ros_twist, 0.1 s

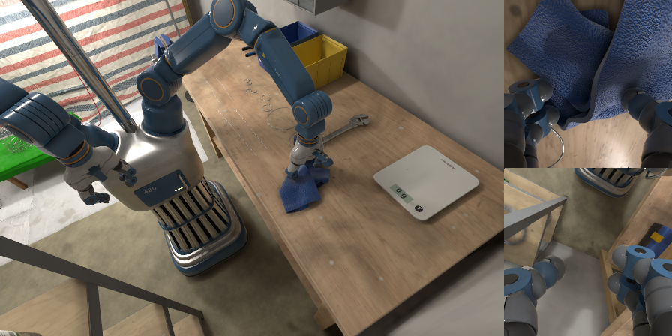R 360 -40 196, 1 0 -100, -39 92 0, 40, tips 0 -32 116, 16 31 118, -15 30 117. L 468 445 28, 2 -8 -100, 18 -98 8, 60, tips 0 42 116, 15 -41 117, -15 -41 117. Camera 825 170 642, -58 18 -80, 47 87 -14

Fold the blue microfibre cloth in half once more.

right_twist: {linear: {x: 0.000, y: 0.000, z: 0.000}, angular: {x: 0.00, y: 0.00, z: 0.00}}
right_gripper: {position: 0.040}
right_thumb: {thumb_x: 0.000, thumb_y: 0.000, thumb_z: 0.000}
right_index: {index_x: 0.000, index_y: 0.000, index_z: 0.000}
right_middle: {middle_x: 0.000, middle_y: 0.000, middle_z: 0.000}
left_twist: {linear: {x: 0.040, y: -0.088, z: 0.000}, angular: {x: 0.00, y: 0.00, z: 0.00}}
left_gripper: {position: 0.060}
left_thumb: {thumb_x: 0.000, thumb_y: 0.000, thumb_z: 0.000}
left_index: {index_x: 0.000, index_y: 0.000, index_z: 0.000}
left_middle: {middle_x: 0.000, middle_y: 0.000, middle_z: 0.000}
